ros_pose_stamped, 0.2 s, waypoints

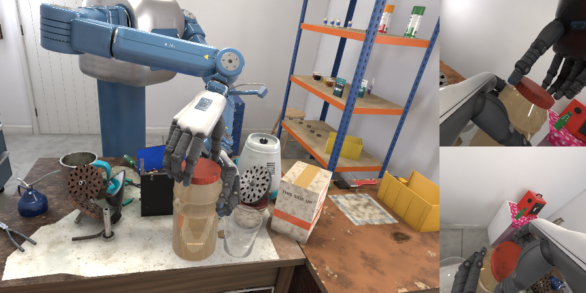R 783 -516 1046, -1 -1 -100, 5 -100 1, 126, tips 21 -7 177, 30 140 178, 6 140 178, -18 141 173, -39 138 151. L 781 -504 947, -5 -94 -35, -99 10 -13, 133, tips 21 13 176, 30 -145 178, 6 -138 179, -18 -134 172, -39 -135 152. Camera 1170 -1088 1436, -46 78 -43, 83 54 10
right_pose: {position: {x: 0.7831, y: -0.5164, z: 1.0459}, orientation: {x: 1.000, y: 0.025, z: -0.004, w: 0.006}}
right_gripper: {position: 0.1262}
right_thumb: {thumb_x: 0.0213, thumb_y: -0.0074, thumb_z: 0.1769}
right_index: {index_x: 0.0298, index_y: 0.1404, index_z: 0.1782}
right_middle: {middle_x: 0.0056, middle_y: 0.1399, middle_z: 0.1777}
right_ring: {ring_x: -0.0177, ring_y: 0.1407, ring_z: 0.1727}
right_little: {little_x: -0.0391, little_y: 0.1379, little_z: 0.1506}
left_pose: {position: {x: 0.7812, y: -0.5044, z: 0.9475}, orientation: {x: 0.522, y: -0.634, z: 0.422, w: 0.384}}
left_gripper: {position: 0.1327}
left_thumb: {thumb_x: 0.0211, thumb_y: 0.0127, thumb_z: 0.1758}
left_index: {index_x: 0.0301, index_y: -0.1451, index_z: 0.1776}
left_middle: {middle_x: 0.0060, middle_y: -0.1375, middle_z: 0.1786}
left_ring: {ring_x: -0.0176, ring_y: -0.1342, ring_z: 0.1724}
left_little: {little_x: -0.0394, little_y: -0.1353, little_z: 0.1518}

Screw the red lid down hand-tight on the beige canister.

right_pose: {position: {x: 0.7807, y: -0.5151, z: 1.0464}, orientation: {x: 0.966, y: 0.258, z: 0.001, w: 0.001}}
right_gripper: {position: 0.1267}
right_thumb: {thumb_x: 0.0211, thumb_y: -0.0074, thumb_z: 0.1769}
right_index: {index_x: 0.0298, index_y: 0.1403, index_z: 0.1782}
right_middle: {middle_x: 0.0057, middle_y: 0.1400, middle_z: 0.1777}
right_ring: {ring_x: -0.0176, ring_y: 0.1409, ring_z: 0.1727}
right_little: {little_x: -0.0398, little_y: 0.1409, little_z: 0.1491}
left_pose: {position: {x: 0.7814, y: -0.5045, z: 0.9472}, orientation: {x: 0.522, y: -0.634, z: 0.423, w: 0.383}}
left_gripper: {position: 0.1179}
left_thumb: {thumb_x: 0.0211, thumb_y: -0.0223, thumb_z: 0.1808}
left_index: {index_x: 0.0293, index_y: -0.1276, index_z: 0.1815}
left_middle: {middle_x: 0.0058, middle_y: -0.1220, middle_z: 0.1779}
left_ring: {ring_x: -0.0176, ring_y: -0.1339, ring_z: 0.1724}
left_little: {little_x: -0.0394, little_y: -0.1353, little_z: 0.1520}
